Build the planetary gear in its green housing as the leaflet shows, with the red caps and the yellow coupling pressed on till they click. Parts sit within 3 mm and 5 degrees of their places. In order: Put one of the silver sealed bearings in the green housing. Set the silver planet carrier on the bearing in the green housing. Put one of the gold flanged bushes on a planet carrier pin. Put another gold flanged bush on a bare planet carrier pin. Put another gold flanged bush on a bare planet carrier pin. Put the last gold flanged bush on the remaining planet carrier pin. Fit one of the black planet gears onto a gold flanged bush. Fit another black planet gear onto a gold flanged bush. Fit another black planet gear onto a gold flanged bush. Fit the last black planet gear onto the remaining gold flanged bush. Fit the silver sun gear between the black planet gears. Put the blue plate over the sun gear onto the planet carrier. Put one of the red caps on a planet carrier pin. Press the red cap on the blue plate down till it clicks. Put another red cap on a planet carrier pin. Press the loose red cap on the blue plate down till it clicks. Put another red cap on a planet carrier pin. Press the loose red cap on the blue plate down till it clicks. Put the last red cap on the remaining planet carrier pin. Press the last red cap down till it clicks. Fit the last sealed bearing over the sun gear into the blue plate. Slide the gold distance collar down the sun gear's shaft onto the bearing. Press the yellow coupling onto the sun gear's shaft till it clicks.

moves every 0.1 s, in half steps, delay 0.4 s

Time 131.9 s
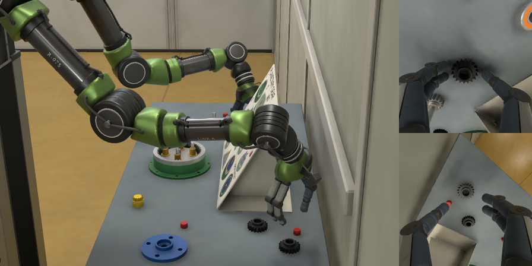C523 R548689572500600500419500441058t500462646i512537647m488537647e451636589 L533710745500600500558500418059t500538645i512462647m488463647e442653731

Lt500496500i500504500m500504500
Lt500495500i500505500m500505500
Lt500495500i500505500m500505500
Lt500495500i500505500m500505500
Lt500495500i500505500m500505500
Lt500495500i500505500m500505500
Lt500495500i500505500m500505500
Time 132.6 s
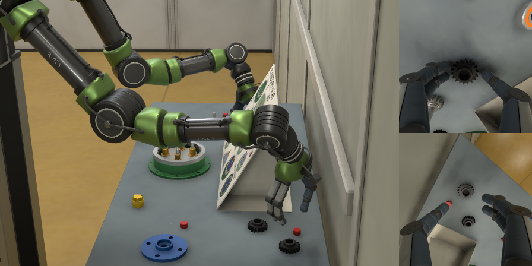C523 R548689572500600500419500441058t500462646i512537647m488537647e451636589 L533710745500600500558500418053t500535645i512465647m488466647e442653731

Lt500499500i500501500m500501500
Lt500496499i500503499m500504499
Lt500491497i500507498m500507498
Lt500489497i500509498m500509498
hold
Lt500490498i500509498m500509498
hold
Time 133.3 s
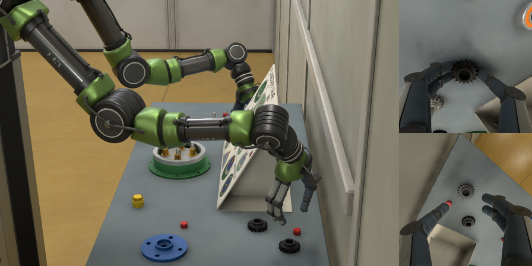C523 R548689572500600500419500441058t500462646i512537647m488537647e451636589 L533710745500600500558500418042t500530645i512471647m488471647e442653731

hold
L498492501
L498488501
L498484501
L498482501
L498482501
L498482501
hold
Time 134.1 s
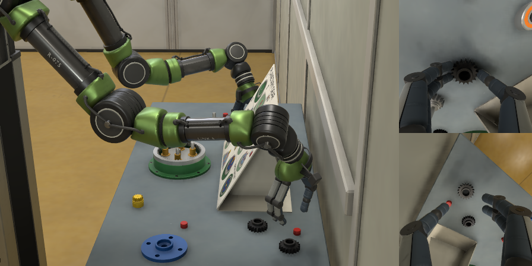C523 R548689572500600500419500441058t500462646i512537647m488537647e451636589 L533710746500600500558500418041t500529645i512471646m488471647e442653731

hold
hold
hold
L497488499
L497478499
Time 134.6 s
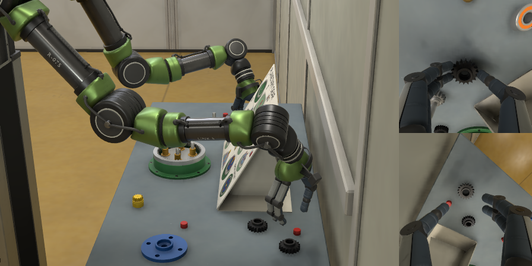C523 R548689572500600500419500441058t500462646i512537647m488537647e451636589 L533707746500600500558500418041t500529645i512471646m488471647e442653731

L497462499
L497448499
L496436499
L493428498
L483426494500502500500
L472430487500506500500
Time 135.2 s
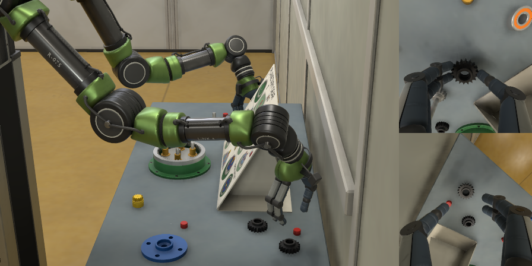C523 R548689572500600500419500441058t500462646i512537647m488537647e451636589 L533702746500600500558500418041t500529645i512471646m488471647e442653731

L458444477500510500500
L447462470500514500500
L438478463500516500500
L429490458500518500500
L422496454500520500500
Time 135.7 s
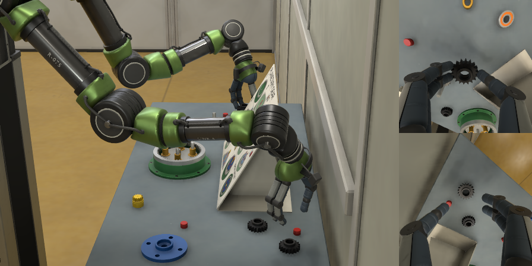C523 R548689572500600500419500441058t500462646i512537647m488537647e451636589 L531690745500600500556500417041t500529645i512471646m488471647e442653731

L416498452500522500500
L411498449501522502500
L411498447501524502500
L413498442499524503500
L417498437498524501500
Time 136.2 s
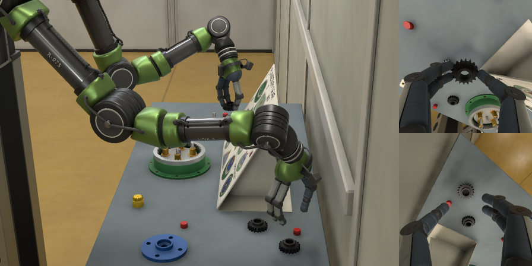C523 R548689572500600500419500441058t500462646i512537647m488537647e451636589 L518687737501600500546500411041t500529645i512471646m488471647e433657727

L423500430498522501500
L430500425500522500500
L438498423500522500500
L445498418500522500500
L453498413498522501500
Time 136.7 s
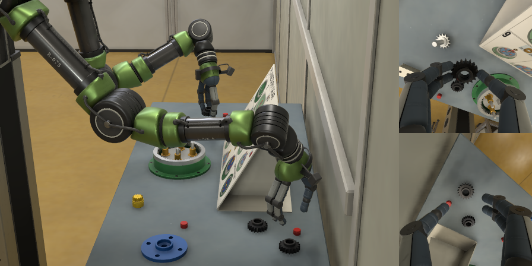C523 R548689572500600500419500441058t500462646i512537647m488537647e451635589 L501687726500600500531500405041t500529645i512471646m488471647e419660721

L459498406498522501500
L465498404498522501500
L470498405498522501500
L472498410498520501500
L474498416498518501500
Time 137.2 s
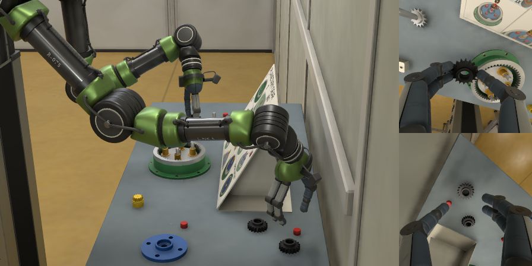C523 R548689572500600500419500441058t500462646i512537647m488537647e451635589 L489687708500600501515501401041t500529645i512471646m488471647e406661718

L477498425498516501500
L478500434500514500500
L482500445500512500500
L485498452500510500500
L487498460498508501500
